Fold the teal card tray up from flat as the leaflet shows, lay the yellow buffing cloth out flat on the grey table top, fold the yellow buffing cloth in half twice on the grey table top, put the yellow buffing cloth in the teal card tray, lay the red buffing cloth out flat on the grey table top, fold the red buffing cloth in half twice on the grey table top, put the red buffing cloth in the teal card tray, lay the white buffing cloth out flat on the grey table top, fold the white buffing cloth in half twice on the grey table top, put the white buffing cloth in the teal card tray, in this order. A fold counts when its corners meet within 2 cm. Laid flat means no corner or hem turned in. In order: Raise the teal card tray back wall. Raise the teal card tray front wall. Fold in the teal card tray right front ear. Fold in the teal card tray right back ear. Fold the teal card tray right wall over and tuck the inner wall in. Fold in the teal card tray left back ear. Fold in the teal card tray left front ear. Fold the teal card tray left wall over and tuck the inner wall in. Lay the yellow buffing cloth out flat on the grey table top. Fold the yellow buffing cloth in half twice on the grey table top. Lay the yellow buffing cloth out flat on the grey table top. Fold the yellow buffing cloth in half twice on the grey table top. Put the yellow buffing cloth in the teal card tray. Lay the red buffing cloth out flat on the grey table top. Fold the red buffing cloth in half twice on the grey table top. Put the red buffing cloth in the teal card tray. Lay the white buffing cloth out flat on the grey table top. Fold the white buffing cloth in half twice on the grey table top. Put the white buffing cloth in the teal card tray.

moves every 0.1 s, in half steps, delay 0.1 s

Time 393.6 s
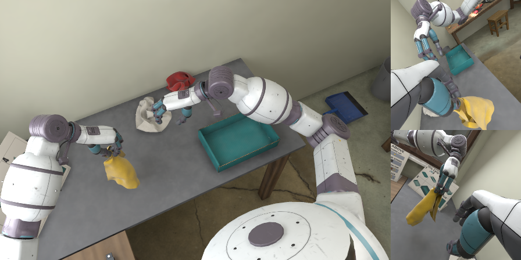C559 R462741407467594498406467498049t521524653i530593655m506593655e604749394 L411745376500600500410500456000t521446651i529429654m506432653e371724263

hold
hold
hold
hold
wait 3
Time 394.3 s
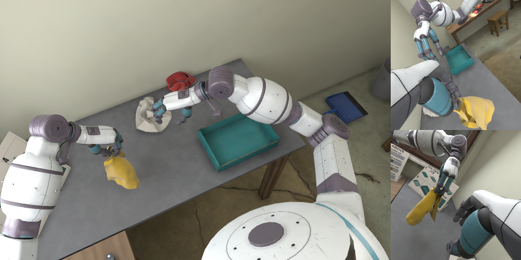C559 R462741407467594498406467498049t521524653i530593655m506593655e604749394 L411745376500600500410500456000t521446651i529429654m506432653e371724263

hold
hold
hold
hold
hold
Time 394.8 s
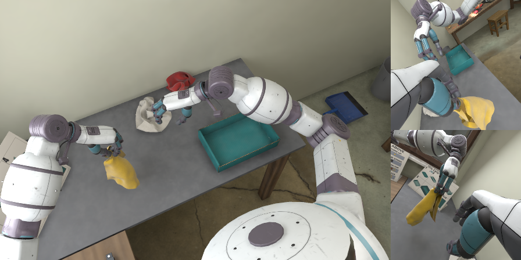C559 R462741407467594498406467498049t521524653i530593655m506593655e604749394 L411745376500600500410500456000t521446651i529429654m506432653e371724263

hold
R493504501495504504500 L498496499
R484510500489508508500 L498490499
R473520499483512511500 L498480499
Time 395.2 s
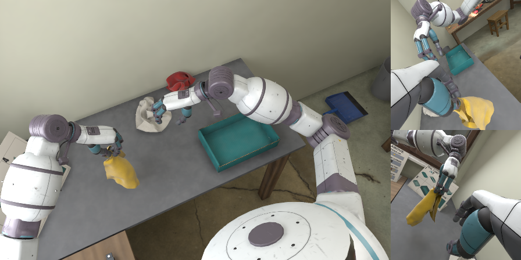C559 R462741407466594497406466499049t521524653i530593655m506593655e604750394 L411745376500600500410500456000t521446651i529429654m506432653e371724263

R465524497478516515500m500499500 L500474500e498482504
R462528495477516517500 L500472500
R462524495477516517500i500499500 L500472500
R460524494477518517500 L500474500
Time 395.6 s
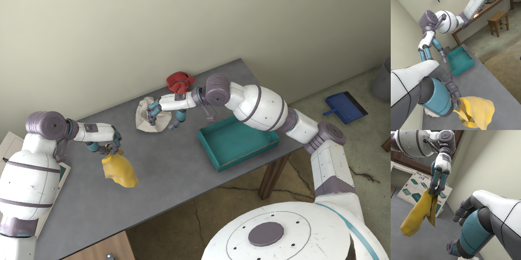C559 R455745406456589487410458514049t521523653i530593655m506592655e602757391 L411740376500600500410500456000t521446651i529429654m506432653e371721264

R460526494476518519500t500501500 L500474500
R461528497476518519500 L500472500
R461526497477518517500 L501472498
R461524497477518517500 L500472500
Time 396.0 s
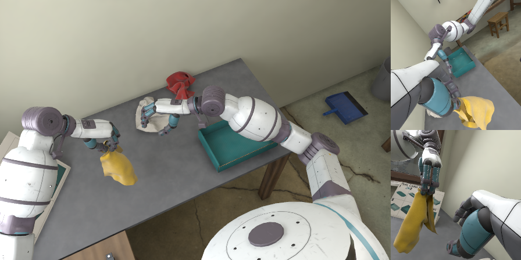C559 R446750405443579478419451533048t521524653i530592655m506592655e598768385 L411734376500600500410500456000t521446651i529429654m506432653e371719265

R460526494477518517500 L500474500
R460526494477518517500i500499500m500499500 L500474500
R462526495477518517500 L500476500
R462528495477518517500 L500480500
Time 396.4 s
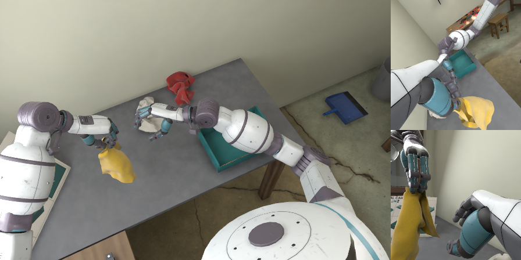C559 R437755404431568473430450552047t521524653i530592655m506592655e593779377 L411729376500600500410500456000t521446651i529429654m506432653e371717267

R461530492475518516500t500501500 L500486500
R461528492475518516500 L500492500
R462526491477516517500
R467522494482514516500
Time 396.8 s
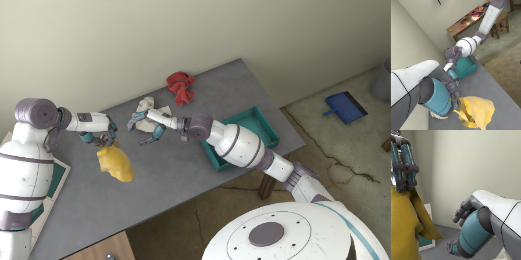C559 R427761402419552471445454570046t521525653i530591655m506591655e582795362 L411725376500600500410500456000t521446651i529429654m506432653e371715268

R474516493487512511500e466538454
R486506497 Le496492498
L500500500
hold
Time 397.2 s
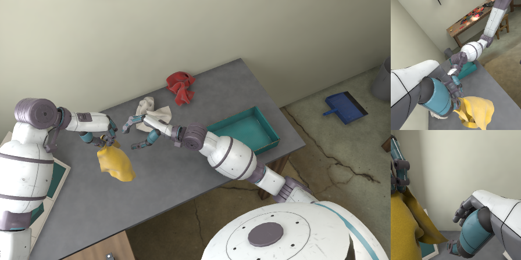C559 R423763401415544473453456577046t521525653i530591655m506591655e577800356 L411726376500600500410500456000t521446651i529429654m506432653e370715267

hold
hold
hold
R500502500
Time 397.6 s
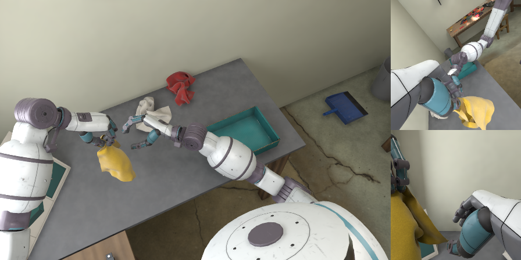C559 R423763402414544473453456577046t521525653i530591655m506591655e577800356 L411725376500600500410500456000t521446651i529429654m506432653e370714267

hold
hold
hold
hold
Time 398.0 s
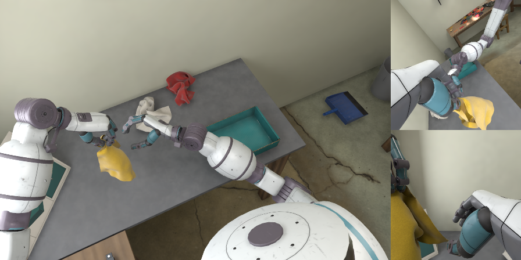C559 R423763402414544473453456577046t521525653i530591655m506591655e577800356 L411725376500600500410500456000t521446651i529429654m506432653e370714267

hold
hold
hold
hold
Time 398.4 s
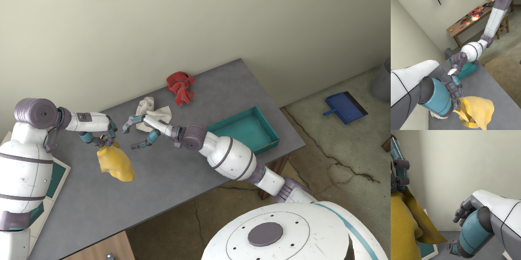C559 R423763402414544473453456577046t521525653i530591655m506591655e577800356 L411725376500600500410500456000t521446651i529429654m506432653e370714267

hold
hold
hold
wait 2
R495504497
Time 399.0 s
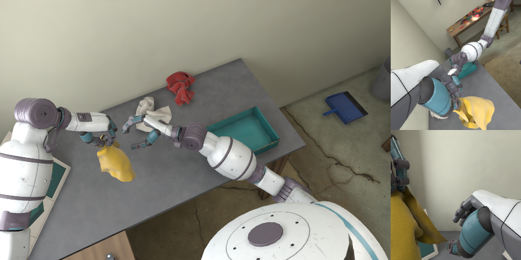C559 R423763402414544473453456577046t521525653i530591655m506591655e577800356 L411725376500600500410500456000t521446651i529429654m506432653e370714267

R488508493t500504500i500497500m500498500
R478512490498500499500t500501500i500499500
R473512487t500502500i500499500m500499500
R471514486t500505499i500496499m500498499
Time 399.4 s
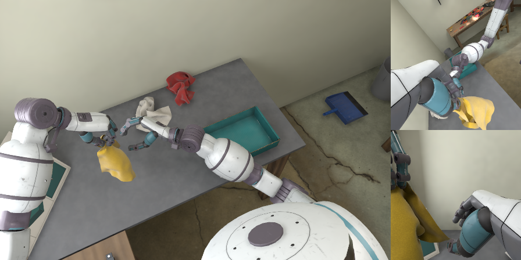C559 R419765400415544472453457577042t521527653i530589655m506589654e575801355 L411725376500600500410500456000t521446651i529429654m506432653e370714267

R474516486t500502500i500498500m500498500
R474516486t500502500i500498500
R473516487t500499501i500500501
R473514490
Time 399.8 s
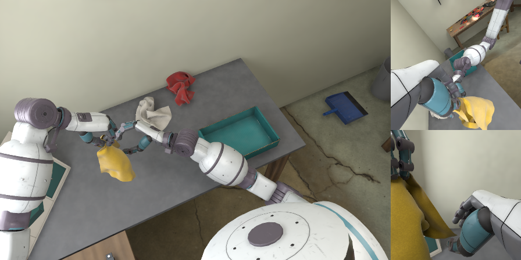C559 R414768397415544472453457577037t522530653i530587654m506588654e570803353 L411725376500600500410500456000t521446651i529429654m506432653e370714267

R477512492t500505499i500497499m500498499
R481510492t500502500i500497500m500499500
R485508494i500499500
R490506497t500503500i500498500m500499500
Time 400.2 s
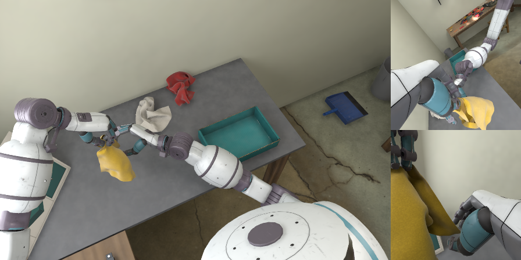C559 R409770395415544472453457577034t522532653i530584655m506586654e566804351 L411725376500600500410500456000t521446651i529429654m506432653e370714267

R494504499t500501500i500499500m500499500
hold
Rt500505499i500496499m500498500
Rt500501500i500498500m500499500
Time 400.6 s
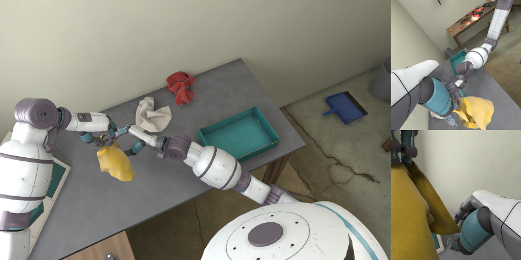C559 R408771395415544473453457577031t522533653i530583655m506586654e564804350 L411725376500600500410500456000t521446651i529429654m506432653e370714267

Rt500503500i500496500m500496500
Rt500502500m500496500
Rt500503500m500495500
Ri500498500m500499500
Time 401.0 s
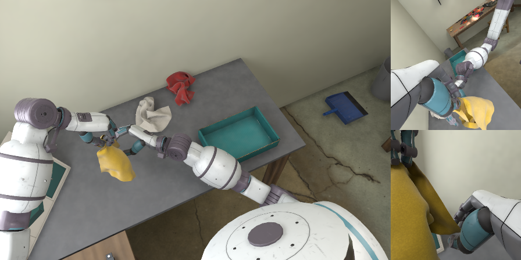C559 R408771395415544473453457577022t522537653i530579654m506580654e564804350 L411725376500600500410500456000t521446651i529429654m506432653e370714267

Rt500508498i500494498m500498499
Rt500501500i500498500m500498500
Rt500502501i500497501m500496501
hold
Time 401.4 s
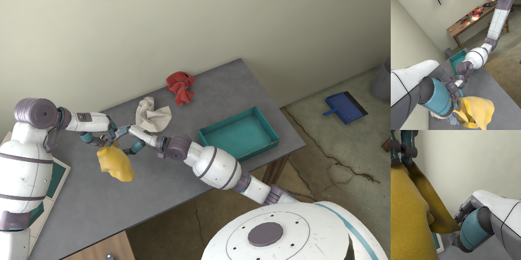C559 R408771395415544473453457577016t522540653i529575654m506578654e564804350 L411725376500600500410500456000t521446651i529429654m506432653e370714267

Rt500500501i501500500
Rt500505499i500496499m500497499
Rt500502500i500499500
Rt500504499i500498499
Rt501511497i500493498m500496499
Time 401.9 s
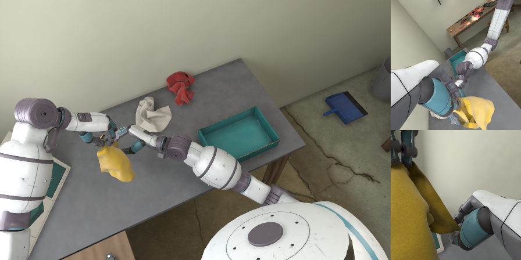C559 R408771395415544473453457577009t522543653i530572654m506574654e564804350 L411725376500600500410500456000t521446651i529429654m506432653e370714267

Rt502520493i500487496m500493498
Rt502521492i499486495m500493497
Rt502519493m500494498
Ri499487495
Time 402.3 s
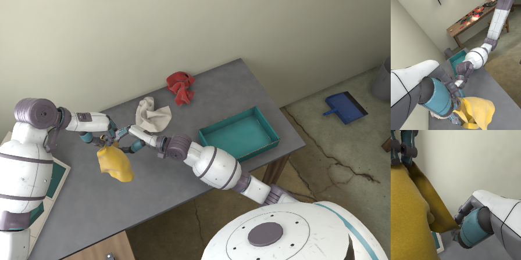C559 R408771395415544473453457577000t522551651i529568653m506569653e564804350 L411725376500600500410500456000t521446651i529429654m506432653e370714267

hold
Rt502519493i500485495m500497499
hold
Ri500484494m500498500
Rt503518492i499483493m500498499
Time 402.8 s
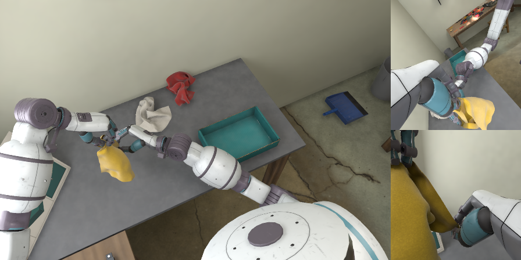C559 R408771395415544473453457577000t521554651i530569655m506564651e564804350 L411725376500600500410500456000t521446651i529429654m506432653e370714267

Rt503518492
Rm500498499
Ri500482493
hold
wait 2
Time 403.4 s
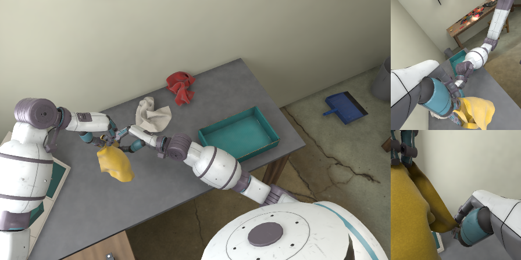C559 R408771395415544473453457577000t521554651i531569655m506562651e564804350 L411725376500600500410500456000t521446651i529429654m506432653e370714267

hold
hold
hold
hold
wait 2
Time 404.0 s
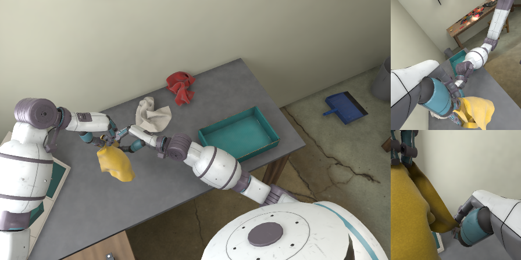C559 R408771395415544473453457577000t521554651i531569655m506562651e564804350 L411725376500600500410500456000t521446651i529429654m506432653e370714267

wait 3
R508494502502502492500 L498502499
R520486504503502486500 L498506499500498500500
R534478505505502478500 L496508498500496500500
R544474508509502471500 L496510498
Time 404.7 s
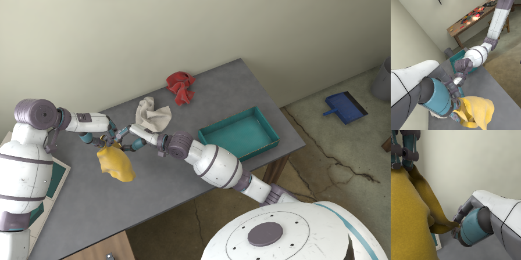C559 R411770396418550474451459577000t521555651i531569655m506562651e564803350 L411726376500600500411500455000t521446651i529429654m506432653e370715267

R547470510509502466500 L496510498500496500500
R544468510509502466500 L498510499
R544470510509502466500 L498510499500496500500
R544470510509502466500 L496510498
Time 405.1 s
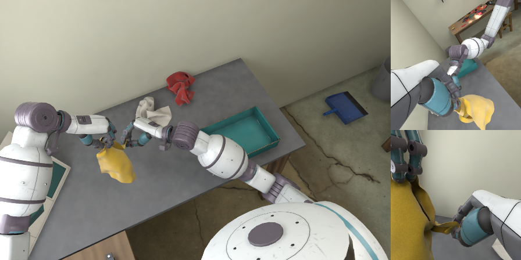C559 R421765398431569480444466576000t521555651i531569655m506562651e567798359 L410728376500600500412500453000t521446651i529429654m506432653e370716265

R543470509507502465500 L496510498500498500500
R539468508507500465500 L496510498500496500500
R535464503509500466500 L495512497
R530460496509502466500 L495514497500498500500
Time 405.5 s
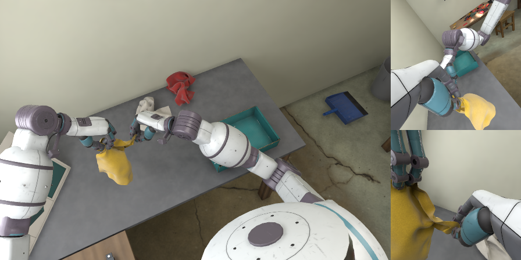C559 R432758400452586486437477574000t521555650i531569655m506562651e567786374 L409731375500600500413500450000t521446651i529429654m506432653e370717263

R525456491509502466500 L495516497500498500500
R523454492507502465500 L495516497
R521454491507502465500 L496514498500498500500
R521454491508502464500 L496514498500498500500
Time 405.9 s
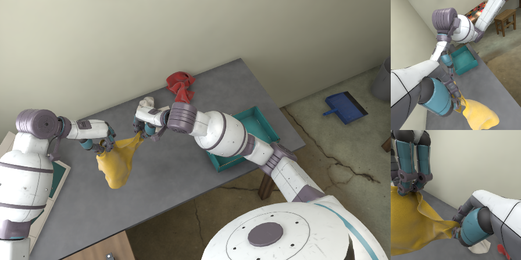C559 R437750399470595492435486575000t521555650i531569655m506562651e562776381 L408734375500600500414500450000t521446651i529429654m506432653e369718262

R521456491510500465500 L497516496500498500500
R519456490509500466500e462424536 L496516495500498500500
R515464492505502473500e473428533 L496514498500498500500
R512472495504502480500 L498508499
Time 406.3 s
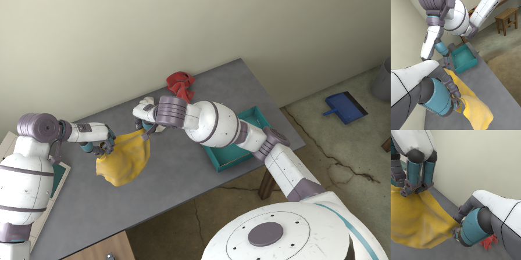C559 R443742397493600499434497575000t521555650i531569655m506562651e554761390 L407737374500600500414500448000t521446651i529429654m506432653e369719260

R508488498502500488500e491468516 L500506500
hold
hold
hold
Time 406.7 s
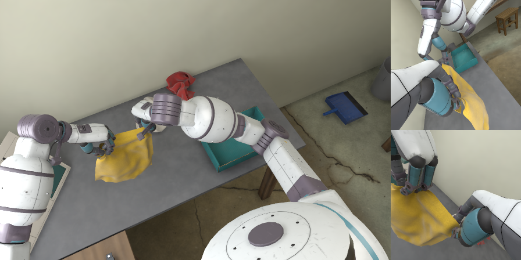C559 R444739397500600500434500575000t521556650i531569655m506562651e552753394 L407738374500600500415500448000t521446651i529429654m506432653e369720260

hold
hold
hold
hold
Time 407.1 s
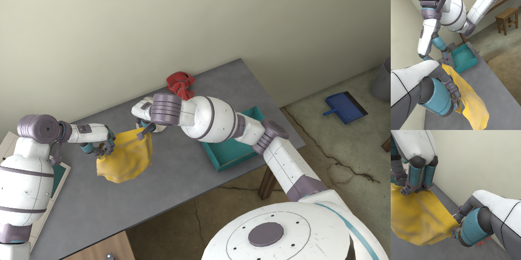C559 R444739396500600500434500575000t521556650i531569655m506562651e552753394 L407738374500600500415500448000t521446651i529429654m506432653e369720260

hold
hold
hold
hold
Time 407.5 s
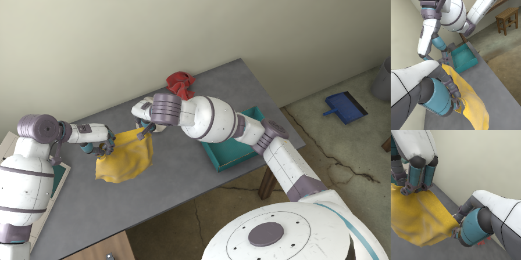C559 R444739396500600500434500575000t521556650i531569655m506562651e552753394 L407738374500600500415500448000t521446651i529429654m506432653e369720260

hold
hold
hold
hold
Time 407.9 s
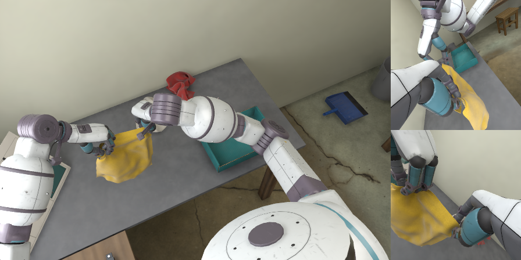C559 R444739396500600500434500575000t521556650i531569655m506562651e552753394 L407738374500600500415500448000t521446651i529429654m506432653e369720260

hold
hold
hold
hold
R504504493502500501500e513496505 L502506492
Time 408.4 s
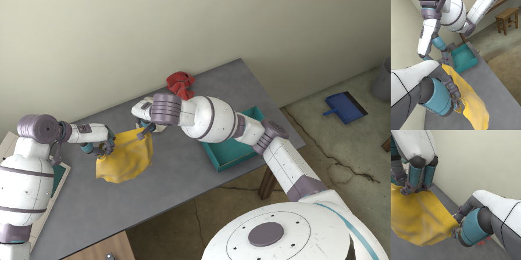C559 R444739396500600500434500575000t521556650i531569655m506562651e552753394 L407738374500600500415500448000t521446651i529429654m506432653e369720260

R509506484504498505500e525494509 L504512484
R513508473506496506500e535492510 L507518474
R512512466507496508500 L511522467
R514512462509494509500 L512524461
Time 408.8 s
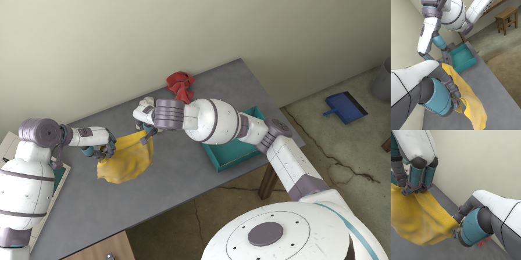C559 R446741394498600503433497574000t521556650i531569655m506562651e556752395 L408740371500600500415500448000t521446651i529429654m506432653e369721256

R515516460509494509500e527520496 L510526460
R515514460509496509500 L511524463
R512516461507496508500 L513522464
R513518464508494507500 L513524464
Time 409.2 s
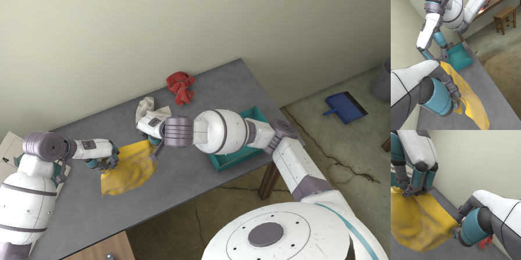C559 R448743385491599509431487571000t521556650i531569655m506562651e562756394 L410745363500600500415500448000t521446651i529429654m506432653e368723248

R514520466508494507500 L510528465
R508524477 L507534474e499504468
R502530488 L503538486
R497538501497498496500 L498542499
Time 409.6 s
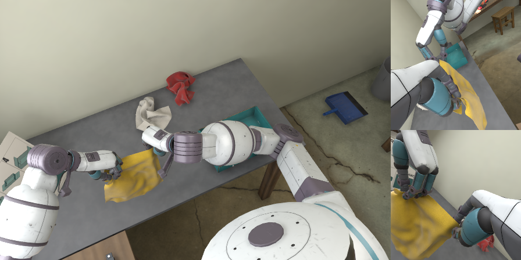C559 R450748379486598514430480568000t521555650i531569655m506562651e567762391 L413752356500600500415500448000t521446651i529429654m506432653e367725239

R494540511496500495500 L495544509
R488540523494502494500 L489542519
R484540530492504493500 L484542525
R479540534492506493500 L481540531
